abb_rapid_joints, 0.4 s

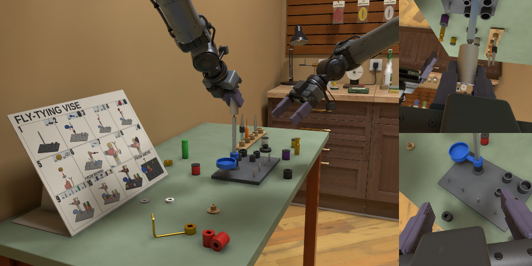R joints -54 -7 36 117 -66 -8 -11, 153 -257 174, 61 46 -64, 60 -80 0, 94. L joints 67 6 -112 89 -25 2 -125, 299 -196 228, -24 -68 -69, 94 -34 0, 24. Torso joints 703. Base. Camera 58 954 424, 29 -93 -24, -96 -29 -3
T_ROB_R: MoveAbsJ [-54.0,-7.2,36.3,116.8,-65.6,-8.0,-11.3], vmax, fine, tool0;
T_ROB_R: g_MoveTo 94.0;
T_ROB_L: MoveAbsJ [66.7,6.3,-111.9,88.9,-25.2,2.4,-125.5], vmax, fine, tool0;
T_ROB_L: g_MoveTo 24.4;
Set_torso [703.0];
Set_base [0.0,0.0,0.0];

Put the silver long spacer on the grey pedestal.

T_ROB_L: MoveAbsJ [65.9,6.0,-112.5,87.7,-24.5,2.7,-126.3], vmax, fine, tool0;
T_ROB_L: g_MoveTo 1.2;
Set_base [0.0,0.2,0.0];
